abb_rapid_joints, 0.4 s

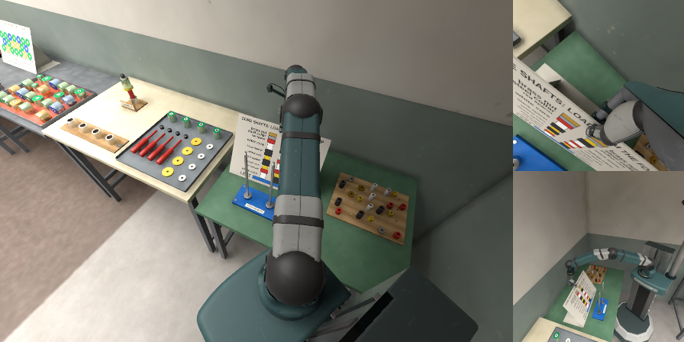R joints 42 64 47 69 21, 556 -404 971, -28 53 -80, 37 -71 -60, 0, tips 16 38 124, 22 50 125, 5 51 124. Torso joints 700. Base. Head -36 52. Camera 2 129 1645, 50 -36 -78, -58 -81 0
MoveAbsJ [41.5,63.8,47.4,68.9,21.0], vmax, fine, tool0;
g_MoveTo 0.0;
Set_thumb [15.6,38.2,124.3];
Set_index [21.8,49.6,125.5];
Set_middle [4.8,51.0,124.5];
Set_torso [699.5];
Set_base [0.0,0.0,0.0];
Set_head [-35.6,51.7];

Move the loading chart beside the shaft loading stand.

MoveAbsJ [41.6,65.4,44.9,69.8,20.9], vmax, fine, tool0;
Set_thumb [17.6,56.3,117.3];
Set_index [19.8,37.6,120.5];
Set_middle [4.6,47.1,122.4];
Set_base [0.2,0.0,0.0];
